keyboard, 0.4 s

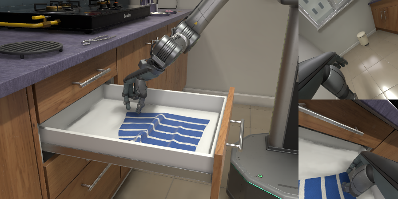R -55 401 981, -9 99 -10, -72 1 69, 18, tips 18 30 148, 18 81 149, 8 52 88, -12 48 79, -26 46 71. L 704 86 401, 0 100 0, 31 0 95, 114, tips 18 13 147, 25 -124 148, 5 -125 149, -15 -125 145, -33 -123 122. Camera 998, 0 35 94, 100 -1 0

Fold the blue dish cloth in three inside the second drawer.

R> a1 f12 e1
